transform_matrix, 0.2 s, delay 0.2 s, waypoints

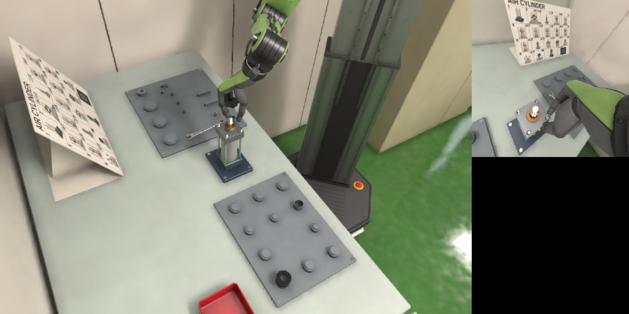R 398 -344 159, 27 16 -95, -23 -95 -23, 7, tips 15 31 124, 15 63 125, 6 44 73, -10 40 65. Base. Camera 1123 -170 881, -62 -14 -77, -26 97 3
matrix: 0.935 -0.227 0.271 0.398 -0.277 -0.947 0.163 -0.344 0.220 -0.228 -0.949 0.159; gripper: 0.007; thumb: 0.015 0.031 0.124; index: 0.015 0.063 0.125; middle: 0.006 0.044 0.073; ring: -0.010 0.040 0.065
base: 0.000 0.000 0.000

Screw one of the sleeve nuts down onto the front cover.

matrix: 0.972 0.195 0.130 0.398 0.174 -0.972 0.157 -0.345 0.157 -0.130 -0.979 0.160; index: 0.016 0.063 0.125; middle: 0.006 0.044 0.074; ring: -0.010 0.040 0.066
